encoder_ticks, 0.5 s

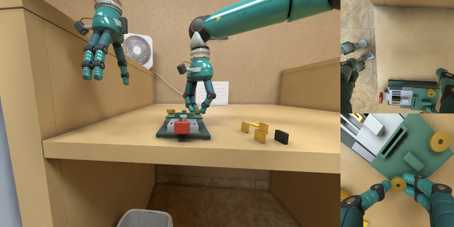R joints 122 71 -89 87 -75 86 -157, 576 -255 914, 0 0 -100, 95 32 0, 18, tips 0 -18 145, 12 17 147, -12 17 146. L joints 149 34 -111 67 -48 82 27, 561 -4 1001, 0 0 -100, 90 -43 0, 126, tips 0 75 145, 12 -74 147, -12 -74 147. Torso joints 378. Head -18 8. Camera 183 -29 960, 94 -31 -14, -31 -95 0
3442,2852,1033,3034,1195,3025,257,18,0,-18,145,12,17,147,-12,17,146,3745,2440,789,2807,1504,2981,2356,126,0,75,145,12,-74,147,-12,-74,147,378,1840,2140

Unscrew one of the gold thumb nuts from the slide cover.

3443,2852,1033,3033,1195,3027,256,27,0,-22,145,12,22,147,-12,21,146,3745,2440,788,2807,1504,2981,2356,126,0,75,145,12,-74,147,-12,-74,147,378,1840,2140
